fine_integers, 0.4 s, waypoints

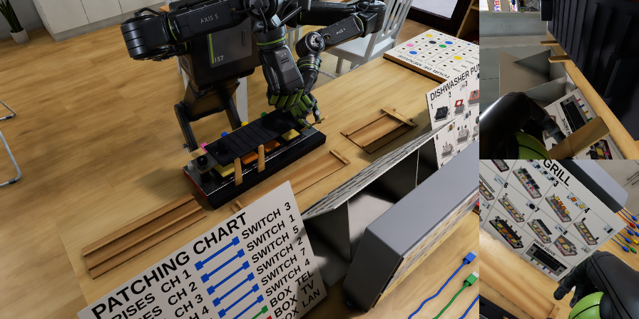R 539 -93 309, -31 -4 -95, 94 14 -31, 13, tips 15 27 124, 15 67 125, 6 43 74, -10 41 66, -21 39 59. L 500 51 161, 75 10 -65, -12 99 1, 10, tips 15 -29 124, 15 -63 125, 7 -45 64, -10 -42 57, -22 -41 52. Base. Camera 1064 -454 767, -63 30 -71, 47 88 -5
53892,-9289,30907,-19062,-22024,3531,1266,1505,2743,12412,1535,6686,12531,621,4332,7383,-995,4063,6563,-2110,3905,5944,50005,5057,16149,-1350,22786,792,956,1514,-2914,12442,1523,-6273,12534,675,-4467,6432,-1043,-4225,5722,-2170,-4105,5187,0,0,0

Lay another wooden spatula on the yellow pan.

53929,-9321,30859,-19101,-22022,3508,1251,1515,2778,12414,1524,6663,12525,610,4306,7364,-996,4049,6476,-2159,3916,5904,50024,-5029,19591,-1363,20081,943,0,1511,-3668,12211,1617,-5600,12348,670,-4467,6421,-1014,-4165,5740,-2120,-4063,5240,1,4,-1
